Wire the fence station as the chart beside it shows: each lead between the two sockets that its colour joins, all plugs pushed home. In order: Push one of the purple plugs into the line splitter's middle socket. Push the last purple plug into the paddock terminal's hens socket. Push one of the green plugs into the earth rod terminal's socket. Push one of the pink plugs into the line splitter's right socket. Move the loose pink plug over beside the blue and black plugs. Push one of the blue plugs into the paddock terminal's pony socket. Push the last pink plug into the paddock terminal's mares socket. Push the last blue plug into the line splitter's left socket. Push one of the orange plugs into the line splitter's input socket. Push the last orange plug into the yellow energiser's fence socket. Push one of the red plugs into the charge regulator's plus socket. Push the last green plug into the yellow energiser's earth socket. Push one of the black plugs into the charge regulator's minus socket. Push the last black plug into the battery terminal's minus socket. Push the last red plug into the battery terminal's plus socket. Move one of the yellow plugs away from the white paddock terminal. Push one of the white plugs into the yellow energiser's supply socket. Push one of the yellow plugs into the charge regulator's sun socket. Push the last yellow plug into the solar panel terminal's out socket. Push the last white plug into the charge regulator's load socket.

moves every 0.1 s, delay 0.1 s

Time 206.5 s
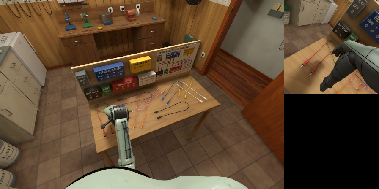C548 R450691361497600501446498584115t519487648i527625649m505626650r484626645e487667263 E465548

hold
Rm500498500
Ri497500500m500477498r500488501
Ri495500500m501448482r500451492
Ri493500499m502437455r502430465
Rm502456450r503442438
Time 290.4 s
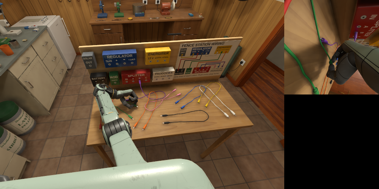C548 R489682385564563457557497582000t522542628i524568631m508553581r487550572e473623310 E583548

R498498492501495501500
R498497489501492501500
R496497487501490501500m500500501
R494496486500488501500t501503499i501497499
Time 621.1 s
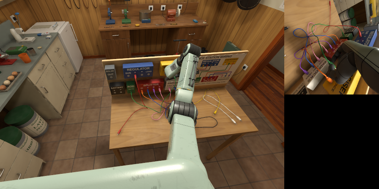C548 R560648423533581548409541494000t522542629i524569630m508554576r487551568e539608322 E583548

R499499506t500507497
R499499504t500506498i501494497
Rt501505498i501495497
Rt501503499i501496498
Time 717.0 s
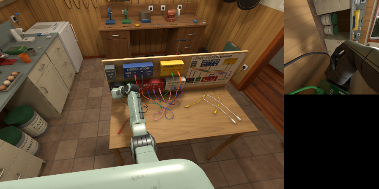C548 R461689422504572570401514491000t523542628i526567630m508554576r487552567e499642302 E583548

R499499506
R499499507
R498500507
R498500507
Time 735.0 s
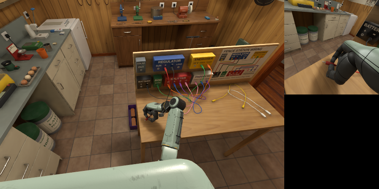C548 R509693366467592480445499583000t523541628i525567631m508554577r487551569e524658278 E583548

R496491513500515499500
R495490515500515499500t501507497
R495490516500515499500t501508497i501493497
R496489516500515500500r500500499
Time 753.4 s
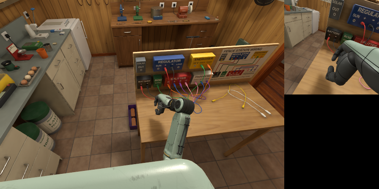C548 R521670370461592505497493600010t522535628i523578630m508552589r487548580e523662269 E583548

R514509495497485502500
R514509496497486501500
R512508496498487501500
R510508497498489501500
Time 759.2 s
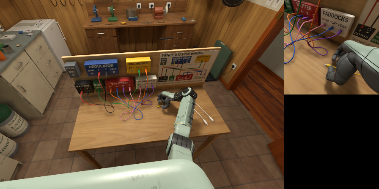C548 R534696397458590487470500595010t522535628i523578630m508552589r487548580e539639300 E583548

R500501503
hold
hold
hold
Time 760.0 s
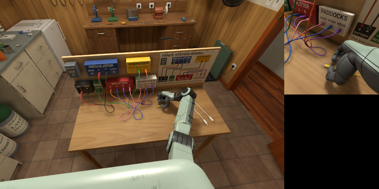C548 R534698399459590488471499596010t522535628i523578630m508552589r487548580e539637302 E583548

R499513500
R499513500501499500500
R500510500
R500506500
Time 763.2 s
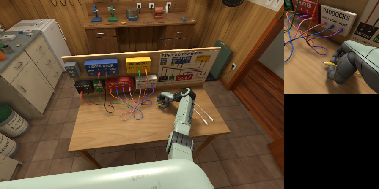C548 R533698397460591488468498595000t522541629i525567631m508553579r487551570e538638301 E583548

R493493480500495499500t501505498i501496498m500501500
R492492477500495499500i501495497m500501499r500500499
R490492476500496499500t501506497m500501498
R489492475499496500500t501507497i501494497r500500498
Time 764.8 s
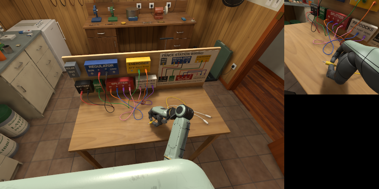C548 R514688354464592485459499591000t523541629i525566631m508554576r486552567e523663266 E583548

R482498477
R481498478
R480498479
R480498480500501500500
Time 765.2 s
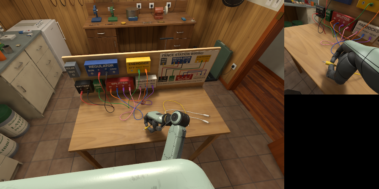C548 R506687344464592485459499591000t523541629i525566631m508554576r486552567e518666256 E583548

R479499480500502500500
R478499480499503501500
R477498481499503501500
R477498482500503500500
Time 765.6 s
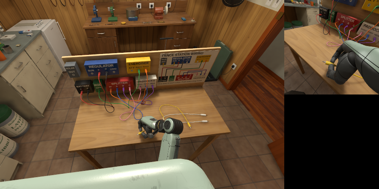C548 R496687336463592486462499593000t523541629i525566631m508554576r486552567e513668246 E583548

R477498484500503500500
R477498484500504501500
R476499484500504501500
R476499485500504501500
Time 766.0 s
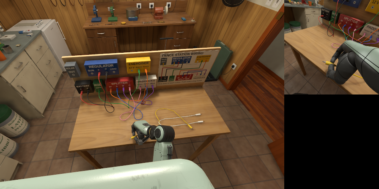C548 R486686329463592488467499595000t523541629i525566631m508554576r486552567e510669236 E583548

R477499487500504501500
R479499489500503500500
R483499491500502500500
R487499493500502501500
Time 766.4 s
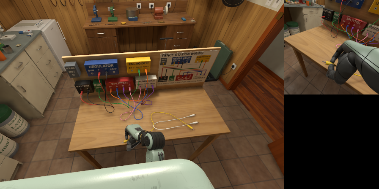C548 R476685324462592490472499596000t523541629i525566631m508554576r486552567e510669227 E583548

R492500495500502501500
R495499498t501506498i501495498
R497500499t500504499i500497499r500500501
Rt500504498m500500501r501499502
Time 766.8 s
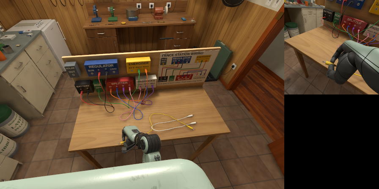C548 R472685322461592491474499597000t523541629i525566631m508554576r486552567e510669224 E583548

R500500500i501496498m500500502
hold
hold
R499501501
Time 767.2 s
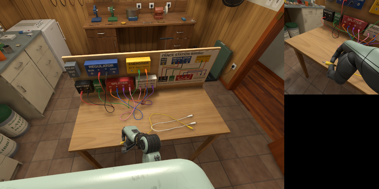C548 R472685322461592491474499597000t522541629i525566631m508554578r487551569e510669224 E583548

R498502503
R496503506500501499500
R494505509
R492508512
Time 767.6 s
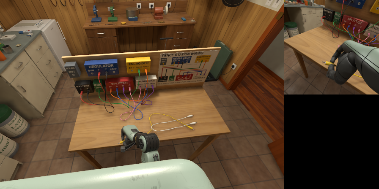C548 R471686324462592491475499597000t522541629i525566631m508554578r487551569e510669225 E583548

R491510513
R490511514t501505498m500500501r500500501
R490512515501501500500i501495498m499500500
R491514515i501496498
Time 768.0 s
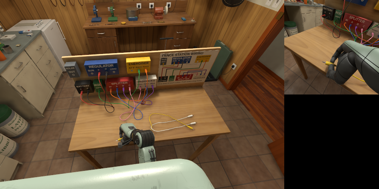C548 R467691330462592491475499597000t522541629i525566631m508554578r487551569e510669230 E583548

R492515513i501495497m500500499r500500499
R495515511t501506498i501494497m501500499
R497514509t501507497m501500498r500500498
R498513506t501508496i501493496
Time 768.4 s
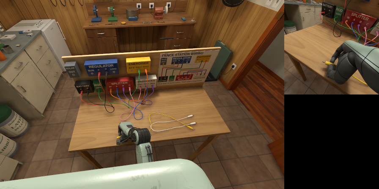C548 R464698336462592491476499597000t523541629i525566631m508554577r487551569e510669234 E583548

R499512504t501507497i501494497r499501499
R500510503t501504498i500496498
R501507501m500500501r500500501
R501505500m500500502
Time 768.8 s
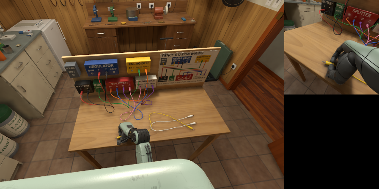C548 R463703338462592491476499597000t523541629i525566631m509554576r486552568e510669234 E583548

R500503500r500499502
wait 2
Rt500502499i500498499
Rt500501500i500499500r500500499
Rt500499500i500501500
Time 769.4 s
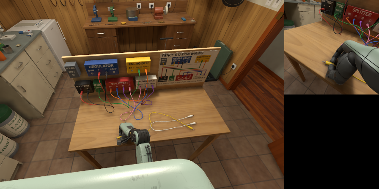C548 R463704338462592492476499597000t523541629i525566631m509554578r486551570e510669234 E583548

hold
Rt500499500i500501500
Rt500499500i500502500
Rt500495500i499506500r500500501
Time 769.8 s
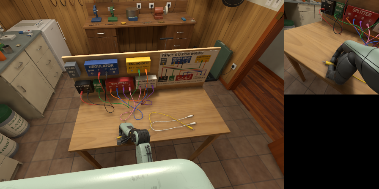C548 R463704338462592492476499597002t523540629i525568631m509554578r486551569e510669234 E583548

Rt500491500i499511499m500499505r500499505
Rt500493500i499508499m499499508r500499506
Rt499498500m499499509r500499507
Rt500502500r501499506
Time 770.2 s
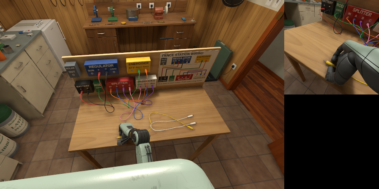C548 R463704338462592492476499597014t523532629i523577630m508553583r486550573e510669234 E583548

Rt500503500m500500504
Rt500502500r500499502
hold
Rr500500501
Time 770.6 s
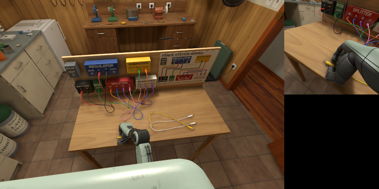C548 R463704338462592492476499597012t523534629i523578630m508552589r487549579e510669234 E583548

R500498500
R500491500e500491501
R500483500e500482501
R500478500e500478501
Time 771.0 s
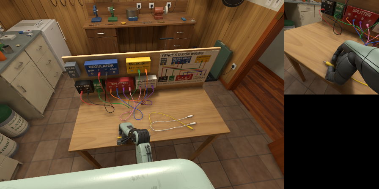C548 R463703338462592492476499597011t523535629i523578630m508552589r487549580e510669234 E583548

R500479500e500479501
R500484500e500481500
R500492500
hold
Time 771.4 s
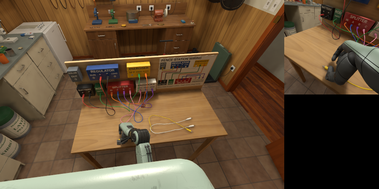C548 R463704338462592492476499597011t523535629i523578630m508552589r487549580e510669234 E583548

hold
hold
R500499500
hold
R502499501500501500500
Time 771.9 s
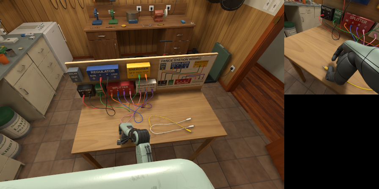C548 R463703338462592492476499597011t523535629i523578630m508552589r487549580e510669234 E583548

R504499501500503500500
R507498502500506500500
R511497504500508500500
R516496506500511501500
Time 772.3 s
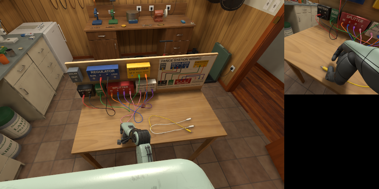C548 R466703339461592494482499598011t523535629i523578630m508552589r487549580e510669233 E583548

R520495507500514501500
R522494508500515501500
R523494508500516500500
R523495508500517500500
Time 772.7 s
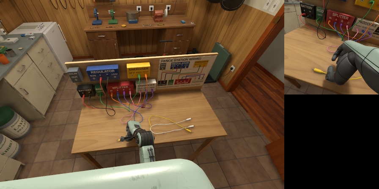C548 R474700343459591502503499600011t523535629i523578630m508552589r487549580e510669231 E583548

R523495508500517500500
R524495508501516500500
R525495507501516500500
R526496507500517500500
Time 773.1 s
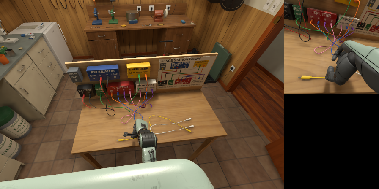C548 R485698347460591513528499596011t523535629i523578630m508552589r487549580e510669229 E583548

R526496507500517500500
R526496507500516500500
R526497506500516500500
R527498506500517500500
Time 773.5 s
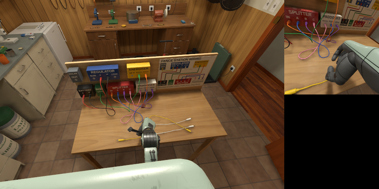C548 R497696351464591523552499586011t523535629i523578630m508552589r487549580e510669228 E583548

R527499506500517500500
R528500505500517499500
R527500505500516499500
R526500505500516500500
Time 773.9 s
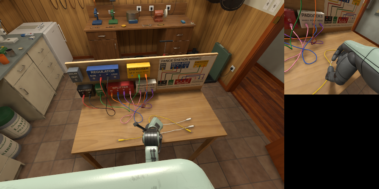C548 R509696354471590531572499570011t522535629i523578630m508552589r487549580e510669230 E583548

R526500504500517500500
R526500504500517499500
R525500504499516499500
R525500505499516499500
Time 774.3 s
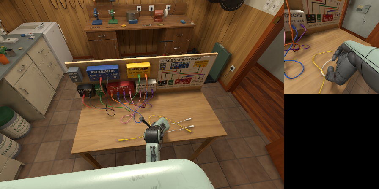C548 R522696357479590538587500549011t522535629i523578630m508552589r487549580e510669233 E583548

R525501505500517499500
R525501504500517499500
R525501504500517499500
R524500504500517500500
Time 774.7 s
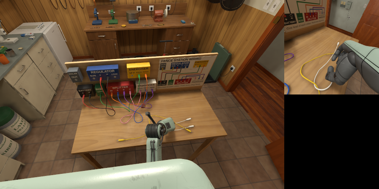C548 R534696359490590541597499526011t522535629i523578630m508552589r487549580e510669239 E583548

R523500504500516500500
R523500504500516499500
R524501504499517499500
R524501504499517499500
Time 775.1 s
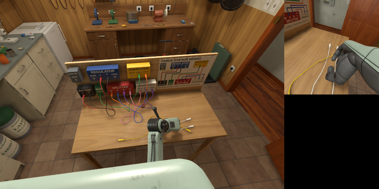C548 R545697361500590543600499501011t522535629i523578630m508552589r487549580e511668247 E583548

R523501504500516500500
R523501503500516500500
R523501503500517499500
R523501503500517499500
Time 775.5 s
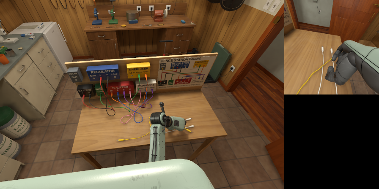C548 R557697363511590541597499475011t522535629i523578630m508552589r487549580e512667256 E583548

R523501503499516500500
R523502503499516500500
R522503503500517500500
R521505502500517500500
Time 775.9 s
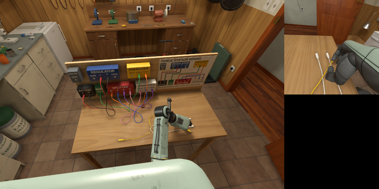C548 R568698363521590537588499452011t522535629i523578630m508552589r487549580e515664266 E583548

R520506502499516500500
R519507502499516500500
R518508502500517499500
R517509501500517499500
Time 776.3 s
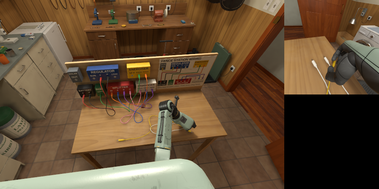C548 R578701364530591530572499431011t522535629i523578630m508552589r487549580e518659277 E583548

R516509501500516500500
R515508500500515500500
R513507500500514500500
R511505500500511500500
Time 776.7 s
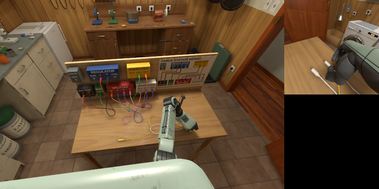C548 R586705364537590522554499416011t522535629i523578630m508552589r487549580e523653287 E583548

R508504500500509501500
R505503500500506501500
R503502500500504500500
hold
